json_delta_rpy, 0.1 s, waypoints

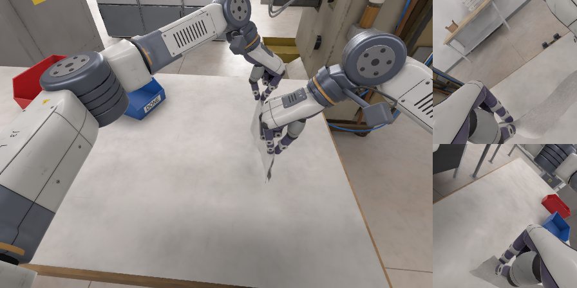R 436 -91 151, 1 0 -100, -3 100 0, 0, tips 15 38 125, 17 51 126, 7 45 63, -11 43 56, -22 42 51. L 628 -85 151, 0 1 -100, -3 100 1, 0, tips 15 -31 124, 18 -46 124, 6 -45 63, -10 -43 56, -22 -42 51. Base. Camera 129 5 489, 68 5 -73, 8 -100 0

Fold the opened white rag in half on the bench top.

{"right": {"position": {"x": -0.4, "y": -1.6, "z": 0.2}, "rotation": {"roll": -0.2, "pitch": 0.6, "yaw": 0.0}, "thumb": {"thumb_x": 3.0, "thumb_y": 25.3, "thumb_z": -10.6}, "index": {"index_x": 5.3, "index_y": -23.4, "index_z": -10.9}, "middle": {"middle_x": 0.0, "middle_y": 0.0, "middle_z": 0.9}, "ring": {"ring_x": 0.4, "ring_y": -0.1, "ring_z": -0.2}, "little": {"little_x": 0.4, "little_y": 0.0, "little_z": 0.0}}, "left": {"position": {"x": 1.0, "y": -1.6, "z": -0.9}, "rotation": {"roll": -0.6, "pitch": 0.3, "yaw": -0.1}, "thumb": {"thumb_x": 2.0, "thumb_y": -19.9, "thumb_z": -6.3}, "index": {"index_x": 3.1, "index_y": 19.8, "index_z": -10.3}, "middle": {"middle_x": 0.0, "middle_y": 0.0, "middle_z": -0.1}, "ring": {"ring_x": -0.2, "ring_y": -0.3, "ring_z": -0.4}, "little": {"little_x": 0.7, "little_y": 0.9, "little_z": 0.8}}, "base": {"forward": 0.1, "left": 0.1, "turn_left": 0.0}}
